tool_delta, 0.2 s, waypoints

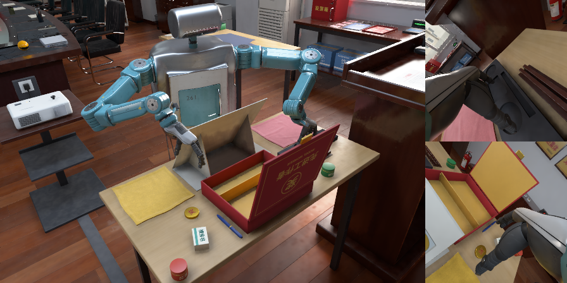R -115 650 933, 0 100 0, 80 0 -60, 96, tips 15 -12 123, 21 106 124, 4 106 125. L 400 808 1265, -1 100 0, -80 -1 -60, 72, tips 15 12 123, 15 -106 124, 6 -44 75. Base. Camera 854, -3 53 85, 100 5 0

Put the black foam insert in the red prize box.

Rt500500500i500500500m500500500 L500500504500500500498t500498501i500503501m500500500 B500500500
